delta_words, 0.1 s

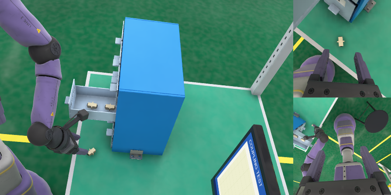R -192 392 230, 0 100 0, -71 0 -70, 68. L -86 847 472, 51 80 31, 53 -1 -85, 48. Camera 939, 11 77 62, 99 -14 0

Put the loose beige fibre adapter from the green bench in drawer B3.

R left 1 down 17 near 1 tipaway 0 L left 1 down 18 away 1 tipaway 0
